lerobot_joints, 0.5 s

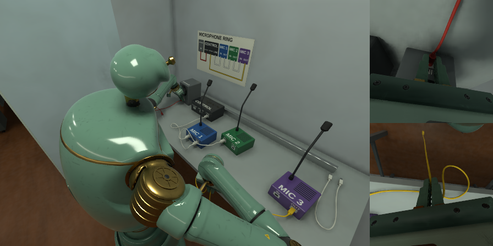R joints 72 44 -93 142 82 -104 92, 316 -123 835, 16 12 -98, -63 78 0, 4. L joints 37 42 26 62 63 -101 4, 512 664 844, 43 9 -90, -19 98 1, 12. Torso joints 282. Base. Camera 62 -452 1507, 31 74 -60, 92 -40 -2
{"right_j1.pos": 71.9, "right_j2.pos": 44.1, "right_j3.pos": -93.3, "right_j4.pos": 141.6, "right_j5.pos": 82.3, "right_j6.pos": -103.6, "right_j7.pos": 91.6, "right_grip.pos": 3, "left_j1.pos": 37.3, "left_j2.pos": 42.1, "left_j3.pos": 25.7, "left_j4.pos": 62.2, "left_j5.pos": 63.0, "left_j6.pos": -100.6, "left_j7.pos": 4.4, "left_grip.pos": 11, "t1.pos": 281.9, "forward.pos": 0.0, "left.pos": 0.0, "turn_left.pos": 0.0}

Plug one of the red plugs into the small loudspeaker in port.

{"right_j1.pos": 93.0, "right_j2.pos": 37.1, "right_j3.pos": -85.8, "right_j4.pos": 133.3, "right_j5.pos": 111.6, "right_j6.pos": -108.0, "right_j7.pos": 95.2, "right_grip.pos": 4, "left_j1.pos": 36.9, "left_j2.pos": 42.0, "left_j3.pos": 26.1, "left_j4.pos": 62.7, "left_j5.pos": 63.5, "left_j6.pos": -101.0, "left_j7.pos": 4.5, "left_grip.pos": 0, "t1.pos": 282.0, "forward.pos": 0.1, "left.pos": 0.1, "turn_left.pos": 0.0}
